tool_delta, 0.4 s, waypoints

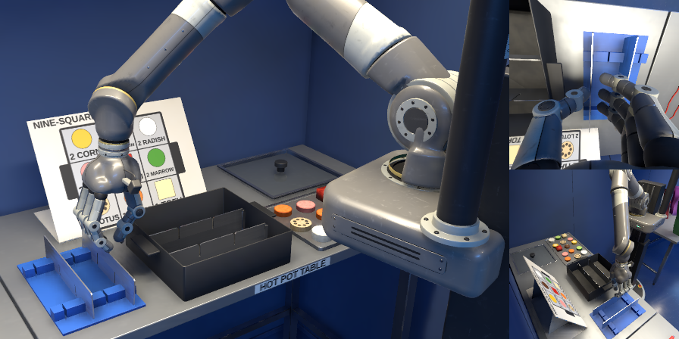R -280 604 1089, -8 99 -6, -81 -10 -58, 14, tips 0 -19 176, 30 18 178, 0 18 178, -30 18 178. Base. Camera 725, 1 38 92, 100 -3 0

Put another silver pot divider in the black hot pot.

R466495540t500500500i500499500m500500500r500500500
